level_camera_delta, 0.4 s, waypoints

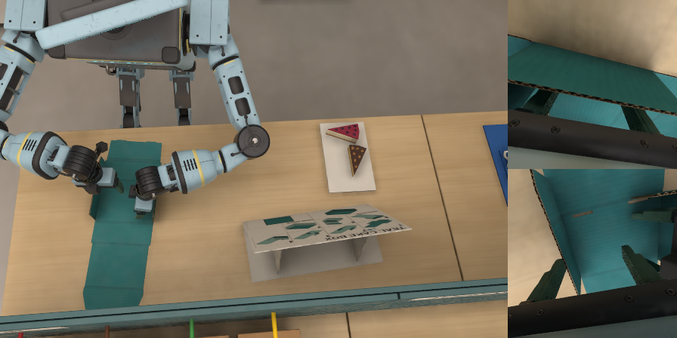R -392 1267 435, 5 100 -1, 100 -5 -3, 84. L -296 1333 415, -31 95 1, -3 0 -100, 85. Base. Camera 2090, 5 93 37, 100 -5 0

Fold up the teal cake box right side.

R500505500501500499481 L498512499500500500501 B500500500
